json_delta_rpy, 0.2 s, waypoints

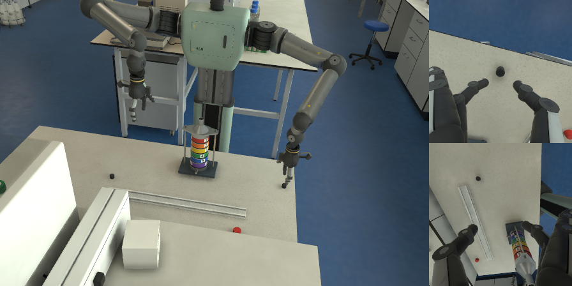R 441 -253 319, 0 0 -100, -100 10 0, 79, tips 0 -51 145, 23 101 131, 0 46 147, -23 102 130. L 410 432 69, -1 1 -100, 98 18 -1, 44, tips 0 32 145, 23 -99 132, 0 -29 147, -23 -99 132. Base. Camera 1762 244 1162, -81 -10 -58, -17 98 7

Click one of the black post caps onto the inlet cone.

{"right": {"position": {"x": 11.9, "y": -47.5, "z": 8.4}, "rotation": {"roll": 0.0, "pitch": 0.1, "yaw": -2.0}, "grip": 0.64, "thumb": {"thumb_x": 0.0, "thumb_y": 1.0, "thumb_z": 0.2}, "index": {"index_x": 0.0, "index_y": 2.7, "index_z": -1.9}, "middle": {"middle_x": 0.0, "middle_y": 1.5, "middle_z": -0.4}, "ring": {"ring_x": 0.0, "ring_y": 0.8, "ring_z": -0.1}}, "left": {"position": {"x": -3.3, "y": 0.3, "z": -17.0}, "rotation": {"roll": -0.1, "pitch": -0.3, "yaw": 0.0}, "thumb": {"thumb_x": 0.0, "thumb_y": -0.4, "thumb_z": 0.1}, "index": {"index_x": 0.0, "index_y": -2.0, "index_z": -2.0}, "middle": {"middle_x": 0.0, "middle_y": -0.6, "middle_z": 0.1}, "ring": {"ring_x": 0.0, "ring_y": -2.0, "ring_z": -2.0}}, "base": {"forward": 0.1, "left": 0.1, "turn_left": 0.0}}
